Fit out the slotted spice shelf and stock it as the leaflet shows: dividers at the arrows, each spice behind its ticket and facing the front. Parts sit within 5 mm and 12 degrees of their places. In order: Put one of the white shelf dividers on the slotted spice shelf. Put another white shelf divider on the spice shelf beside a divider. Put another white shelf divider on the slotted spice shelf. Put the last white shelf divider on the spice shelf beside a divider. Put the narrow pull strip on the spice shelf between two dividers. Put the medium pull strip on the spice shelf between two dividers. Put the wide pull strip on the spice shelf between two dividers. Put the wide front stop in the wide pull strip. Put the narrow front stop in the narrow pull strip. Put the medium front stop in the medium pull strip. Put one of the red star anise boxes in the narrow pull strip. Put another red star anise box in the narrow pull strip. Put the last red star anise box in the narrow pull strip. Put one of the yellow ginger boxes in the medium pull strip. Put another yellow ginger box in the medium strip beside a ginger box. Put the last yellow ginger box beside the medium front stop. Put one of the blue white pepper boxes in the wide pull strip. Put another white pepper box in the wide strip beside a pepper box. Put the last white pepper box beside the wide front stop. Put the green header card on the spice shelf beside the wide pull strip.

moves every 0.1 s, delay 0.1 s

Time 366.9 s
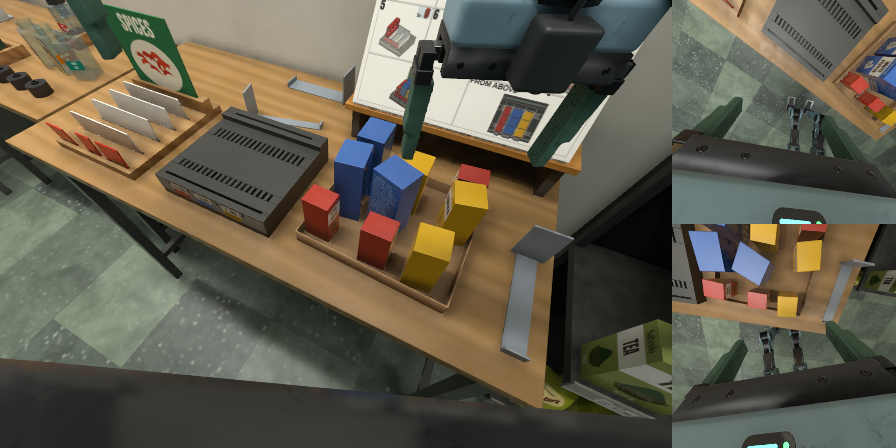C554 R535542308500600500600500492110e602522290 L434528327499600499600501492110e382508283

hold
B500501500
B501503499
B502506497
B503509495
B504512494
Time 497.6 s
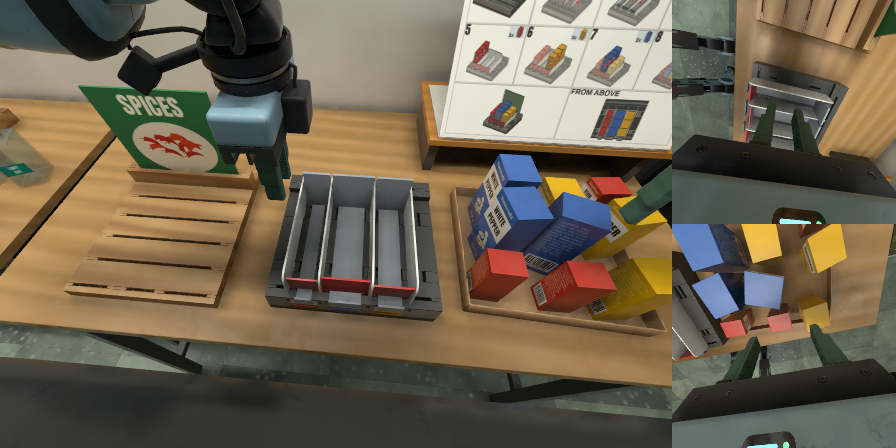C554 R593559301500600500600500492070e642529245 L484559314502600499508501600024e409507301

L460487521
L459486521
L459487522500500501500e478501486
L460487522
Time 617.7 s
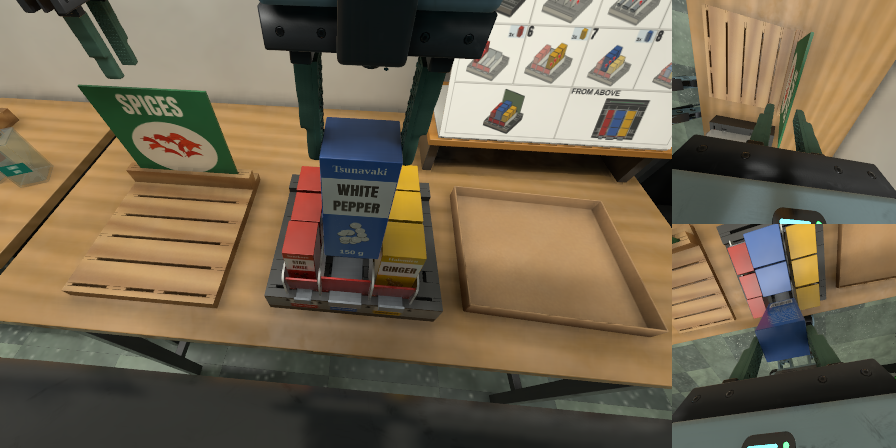C554 R507534299500600500600500492059e582495287 L430546355502600499508501600028e391511291

R500514502
R500519503
R501523504
R501525505
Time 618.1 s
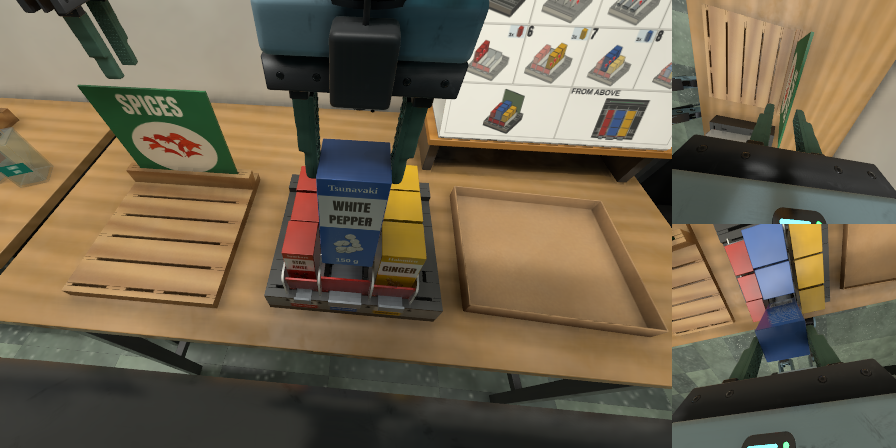C554 R506541300500600500600500492059e582498289 L430546355502600499508501600028e390511291

R501520504
R500513503
R500506501
hold
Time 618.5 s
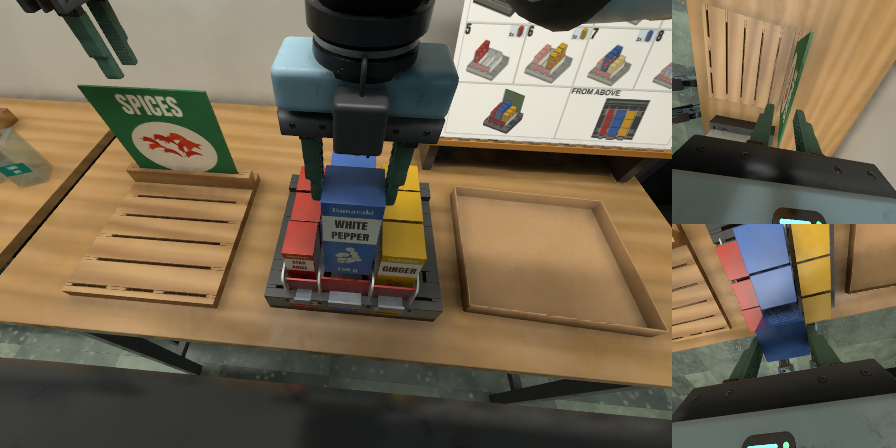C554 R506550302499600500600501491059e583503291 L430546355502600499508501600028e390511291

hold
hold
R499500501
R499500503501501499500
R499501503
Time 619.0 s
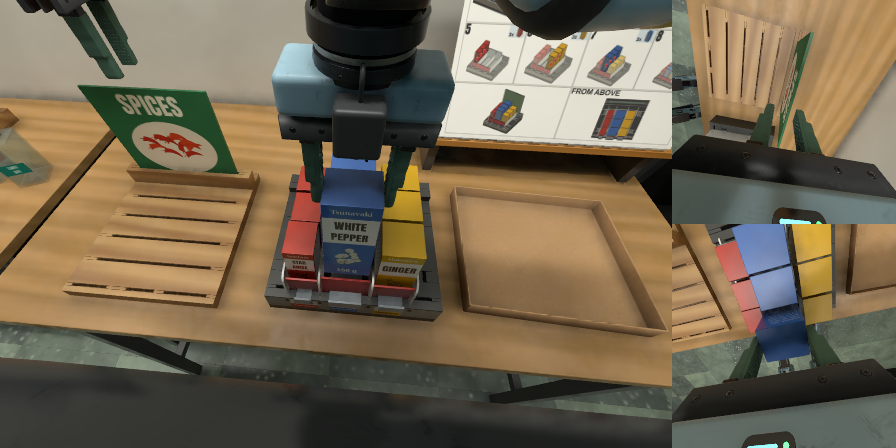C554 R506551302500600500600500491059e583503291 L430546355502600499508501600028e390511291

R499501501
R500503500
R500504500
R500505500
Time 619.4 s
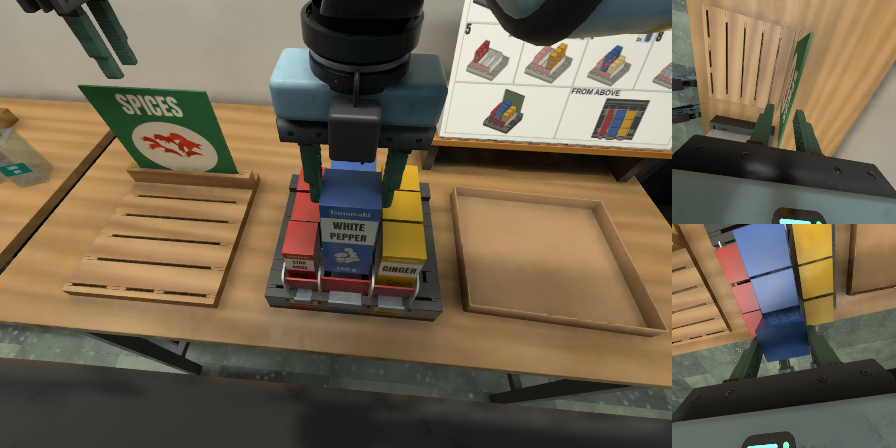C554 R506552303500600500600500491059e582503291 L430546355502600499508501600028e390511291

R500505500
R500505500
R500505500
R500505500
